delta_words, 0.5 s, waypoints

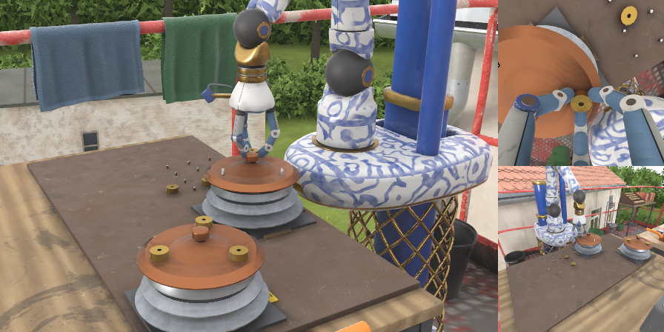R 7 429 1200, 0 100 -1, 58 0 81, 22, tips 0 -19 146, 16 10 146, -17 10 147. Base. Camera 1361, 0 36 93, 100 0 0

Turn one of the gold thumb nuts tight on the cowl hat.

R right 1 up 3 ccw 25 open 8t500495499i505502499m496502499 B500500500
